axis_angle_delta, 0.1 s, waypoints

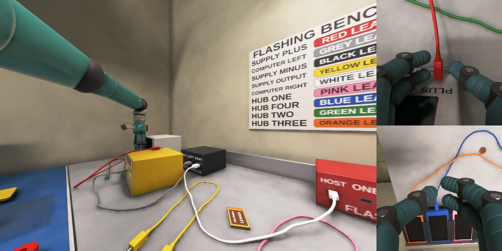R 339 -420 233, 0 0 -100, 18 98 0, 4, tips 0 -11 146, 12 10 147, -12 10 147. L 521 606 58, -10 -9 -99, 28 95 -12, 19, tips 0 19 145, 12 -17 146, -12 -17 146. Base. Head 36 0. Camera 172 53 186, 81 59 0, 59 -81 0

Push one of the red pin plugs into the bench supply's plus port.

right position: 0.0 0.0 0.0; gripper: 0.5; thumb: 0.0 0.0 0.0; index: 0.0 0.1 0.0; middle: 0.0 0.0 0.0
left position: -0.4 0.1 2.3; rotation: 0.79 -0.14 0.60 0.3; gripper: 2.0; thumb: 0.0 0.0 0.0; index: 0.0 -0.1 0.0; middle: 0.0 0.0 0.0
base: 0.0 0.0 0.0
head: -0.1 0.0
